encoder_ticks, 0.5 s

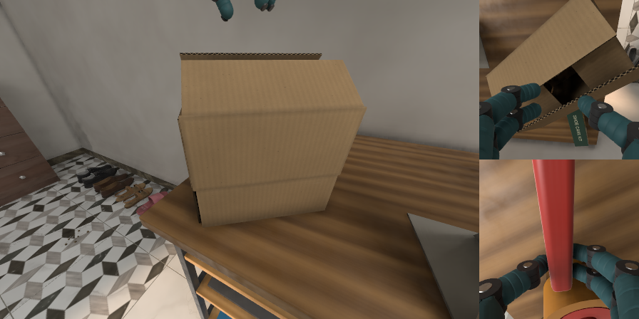R joints 82 96 -111 68 118 -56 -58, 380 -677 73, 5 -6 -100, 79 62 0, 16, tips 0 -16 145, 12 16 146, -12 17 147. L joints 144 34 -123 84 -30 60 105, 471 -25 315, 6 -16 -99, 56 82 -10, 37, tips 0 28 145, 12 -27 147, -12 -26 146. Torso joints 479. Base. Head -3 32. Camera 198 -5 255, 85 -4 -53, -5 -100 0
2985,3136,790,2821,3396,1411,1387,16,0,-16,145,12,16,146,-12,17,147,3690,2433,650,2999,1701,2727,3248,37,0,28,145,12,-27,147,-12,-26,146,479,0,0,2048,2014,2412

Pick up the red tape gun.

3004,3133,812,2780,3450,1315,1433,1,0,9,132,12,-5,136,-12,-6,136,3690,2433,650,3000,1701,2726,3247,38,0,28,145,12,-27,147,-12,-26,146,479,0,0,2048,2014,2411
